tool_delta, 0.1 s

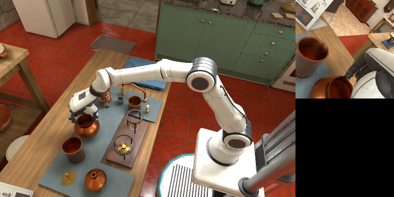R -269 856 576, -2 100 -1, -97 -2 -25, 48, tips 22 17 177, 21 111 178, 9 62 95, -14 57 85, -30 57 77. Base. Camera 998, 6 75 66, 100 -7 0

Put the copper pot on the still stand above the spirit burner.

R500500482500500500485t502532495i503468494m500500496r499501496l500501497 B500500500
